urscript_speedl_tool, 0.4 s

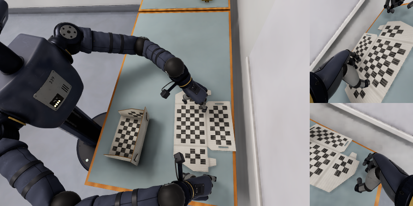R 54 731 71, -10 93 35, 99 14 -8, 29, tips 16 17 107, 16 77 108, 6 44 74, -10 40 66, -22 39 60. L 76 716 351, -2 100 1, -84 -2 54, 47, tips 15 -4 123, 15 -89 124, 6 -44 75, -10 -40 66, -21 -39 59. Camera 764, -12 88 47, 99 14 0

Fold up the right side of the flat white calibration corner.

speedl(in_tool([-0.005, 0.004, 0.018, 0.00, 0.00, 0.00]), a=5) # right
rq_move(180) # right
set_thumb([0.000, 0.000, 0.000]) # right
set_index([0.000, 0.000, 0.000]) # right
set_middle([0.000, 0.000, 0.000]) # right
set_ring([0.000, 0.000, 0.000]) # right
set_little([0.000, 0.000, 0.000]) # right
speedl(in_tool([0.001, -0.002, 0.023, 0.00, 0.00, 0.00]), a=5) # left
rq_move(129) # left
set_thumb([0.000, 0.000, 0.000]) # left
set_index([0.000, 0.000, 0.000]) # left
set_middle([0.000, 0.000, 0.000]) # left
set_ring([0.000, 0.000, 0.000]) # left
set_little([0.000, 0.000, 0.000]) # left
